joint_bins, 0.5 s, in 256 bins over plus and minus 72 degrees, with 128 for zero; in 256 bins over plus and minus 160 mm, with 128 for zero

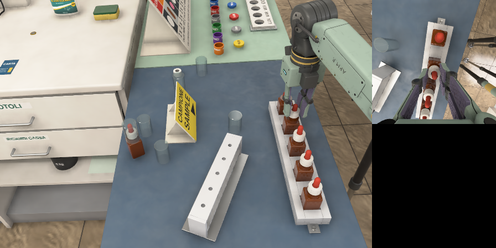R joints -78 105 53 141 52 100 10, 465 6 106, 1 0 -100, -99 -16 -1, 25. Torso joints 616. Base. Camera 697 639 715, 5 -70 -71, -100 1 -8

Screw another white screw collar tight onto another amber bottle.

128 127 128 128 129 128 164 49 129 128 128 128
